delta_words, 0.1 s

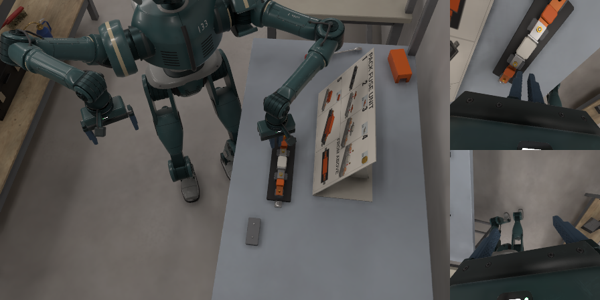R -397 1059 698, 0 100 0, -93 0 -36, 110. L 65 1295 783, 0 100 0, -97 0 -25, 12. Base. Camera 1392, -7 86 51, 100 8 0

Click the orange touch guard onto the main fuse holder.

R right 0 L right 3 down 1 away 6 ccw 2 B500500500
